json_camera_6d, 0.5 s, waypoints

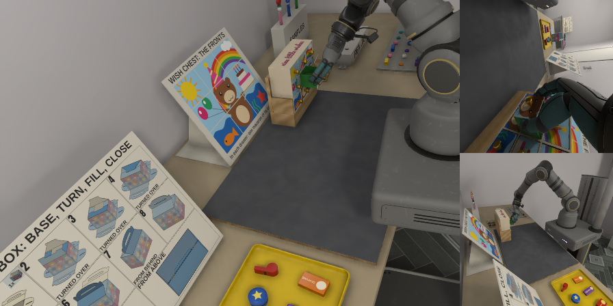R 244 -212 1109, -31 56 77, -46 62 -64, 48, tips 13 9 104, 18 69 105, 3 69 105. Base. Camera 677, -19 -77 -61
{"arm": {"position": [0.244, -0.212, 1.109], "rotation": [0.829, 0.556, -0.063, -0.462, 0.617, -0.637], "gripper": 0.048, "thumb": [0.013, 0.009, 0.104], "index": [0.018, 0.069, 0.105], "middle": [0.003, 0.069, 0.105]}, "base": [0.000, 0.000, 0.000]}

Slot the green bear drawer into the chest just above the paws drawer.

{"arm": {"position": [0.231, -0.215, 1.117], "rotation": [0.831, 0.552, -0.073, -0.464, 0.613, -0.640], "gripper": 0.033, "thumb": [0.013, 0.019, 0.103], "index": [0.018, 0.064, 0.105], "middle": [0.003, 0.064, 0.105]}, "base": [0.000, 0.000, 0.000]}
